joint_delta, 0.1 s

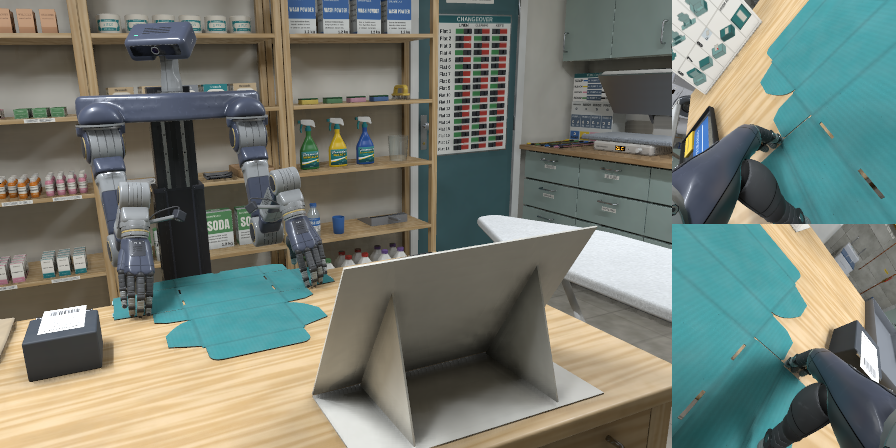R joints -10 28 2 96 -10 -100 1, 506 -165 886, -20 -12 -97, 98 0 -21, 96, tips 15 -12 123, 21 106 124, 4 106 126, -13 107 122, -28 104 102. L joints 2 27 -2 98 -5 -99 -4, 506 222 886, -20 12 -97, -98 0 20, 96, tips 15 13 123, 21 -106 124, 4 -107 125, -13 -107 121, -28 -105 102. Torso joints 580. Base. Camera 1774 -190 1347, -90 36 -25, 38 92 -3

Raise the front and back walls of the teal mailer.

R501512500503501484494500t500500500i500499500m501502499r500500500 L499516500502502477497489t500484502i501510502m500509500r500509500l500507504 B500500500
